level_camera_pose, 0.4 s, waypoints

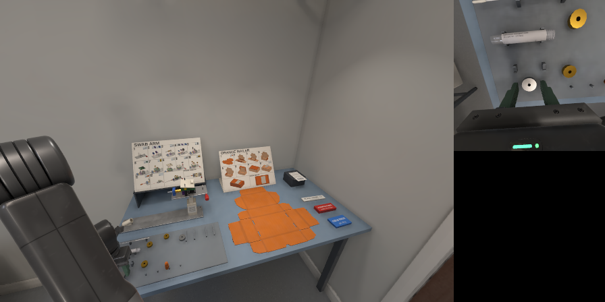R -423 684 353, 0 100 0, 97 0 25, 46. Camera 707, 0 40 92, 100 0 0
R394671338500600500597500525046

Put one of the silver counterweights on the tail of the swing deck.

R394673338499600500597500526046
